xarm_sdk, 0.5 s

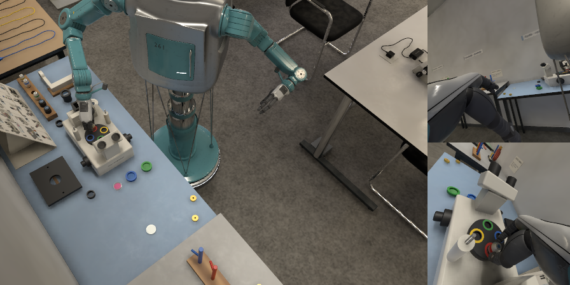R 361 -289 113, -1 1 -100, 96 28 0, 10, tips 14 29 124, 16 63 126, 7 45 69. L 45 399 150, 46 -58 -67, -83 -1 -55, 96, tips 15 12 123, 21 -106 124, 4 -106 125. Base. Camera 1150 403 1471, -54 -10 -84, -27 96 6
right.set_servo_cartesian([361.5, -289.0, 113.1, -179.8, -0.5, 106.3])
right.set_gripper_position(89)
right.move_thumb(13.9, 28.6, 124.5)
right.move_index(15.8, 62.6, 125.9)
right.move_middle(6.9, 44.9, 69.4)
left.set_servo_cartesian([45.3, 399.4, 150.2, -140.6, -29.2, -111.0])
left.set_gripper_position(850)
left.move_thumb(15.2, 12.0, 123.1)
left.move_index(21.2, -105.7, 124.2)
left.move_middle(4.1, -106.2, 125.3)
base.move(0.0, 0.0, 0.0)

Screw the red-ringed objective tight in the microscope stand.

right.set_servo_cartesian([361.2, -288.8, 113.5, -179.7, -0.5, 106.3])
right.set_gripper_position(129)
right.move_thumb(4.8, 26.7, 124.5)
right.move_index(25.6, 63.8, 125.9)
right.move_middle(6.9, 44.8, 68.6)
left.set_servo_cartesian([45.2, 399.4, 150.1, -140.6, -29.2, -111.0])
base.move(-0.3, 0.0, 0.0)
